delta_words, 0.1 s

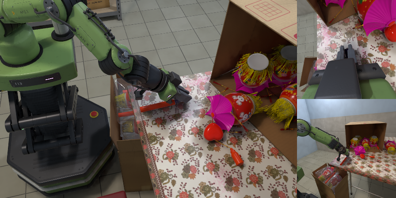R 120 673 584, 69 70 18, 26 0 -97, 13. Camera 704, 0 76 65, 100 0 0

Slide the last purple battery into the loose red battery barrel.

R right 1 down 6 near 1 tipnear 2 tipleft 7 close 13
